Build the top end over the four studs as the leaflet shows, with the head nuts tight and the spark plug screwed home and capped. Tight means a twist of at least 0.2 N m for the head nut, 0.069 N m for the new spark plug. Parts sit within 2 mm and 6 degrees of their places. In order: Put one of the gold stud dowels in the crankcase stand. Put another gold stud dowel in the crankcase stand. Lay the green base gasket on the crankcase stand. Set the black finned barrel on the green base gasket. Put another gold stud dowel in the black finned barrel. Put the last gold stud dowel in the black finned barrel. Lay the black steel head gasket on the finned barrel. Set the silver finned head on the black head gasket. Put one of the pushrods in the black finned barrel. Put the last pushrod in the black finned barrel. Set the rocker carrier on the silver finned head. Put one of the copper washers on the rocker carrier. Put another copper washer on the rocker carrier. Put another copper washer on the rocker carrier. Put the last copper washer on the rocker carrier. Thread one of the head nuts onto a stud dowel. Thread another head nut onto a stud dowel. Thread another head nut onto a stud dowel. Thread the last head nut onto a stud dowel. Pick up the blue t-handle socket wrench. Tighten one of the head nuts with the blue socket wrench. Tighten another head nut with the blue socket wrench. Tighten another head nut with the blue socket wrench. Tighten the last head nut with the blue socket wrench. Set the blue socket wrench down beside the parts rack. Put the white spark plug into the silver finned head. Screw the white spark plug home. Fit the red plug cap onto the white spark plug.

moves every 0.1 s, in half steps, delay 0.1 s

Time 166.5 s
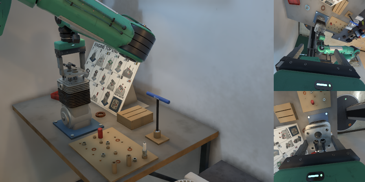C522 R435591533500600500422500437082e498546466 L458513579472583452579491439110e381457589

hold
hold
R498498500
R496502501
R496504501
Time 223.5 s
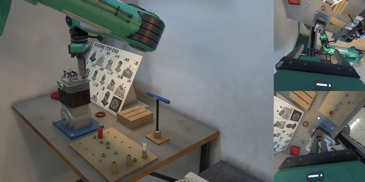C522 R445593531500600500489500401012e505537460 L458513579472583452579491439110e381458589

R496502501
R494500499
R494500499
R492502499
R494504499
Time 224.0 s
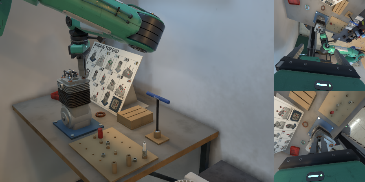C522 R445593532501600500489500401012e504537460 L458513579472583452579491439110e381457589

R494498499
hold
hold
hold
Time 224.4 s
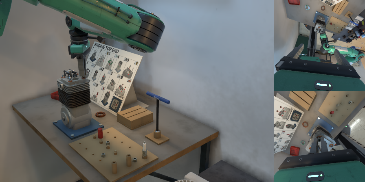C522 R445593532501600500489500401012e504537461 L458513579472583452579491439110e381457589

hold
hold
R496498499500500500500
hold
hold
hold
R498498498
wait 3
R498498498500500500510
hold
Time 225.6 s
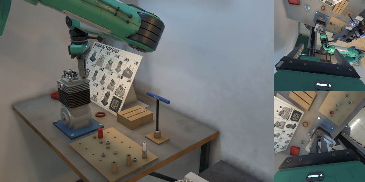C522 R446593532501600500489500401013e504537460 L458513579472583452579491439110e381457589

hold
R496498501
hold
hold
hold
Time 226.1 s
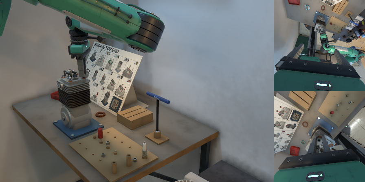C522 R445593531501600500489500401022e504537460 L458513579472583452579491439110e381458589

R494486501
R494474501
R495460497500498500500
R501458490500494500500
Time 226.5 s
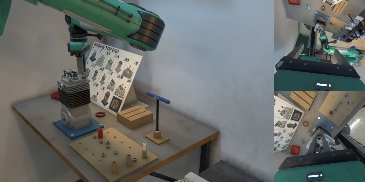C522 R445589531501600500490500401022e505535461 L458513579472583452579491439110e381458589

R507480475500490500500
R512508458500484500500
R520536441500476500500
R526556426500472500500
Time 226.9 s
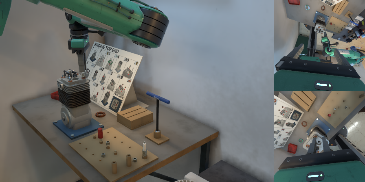C522 R447588525501600500499500400022e507533456 L458513579472583452579491439110e381458589

R532568413500468500500
R535574406500464500500
R535576404500462500500
R533576406500462500500
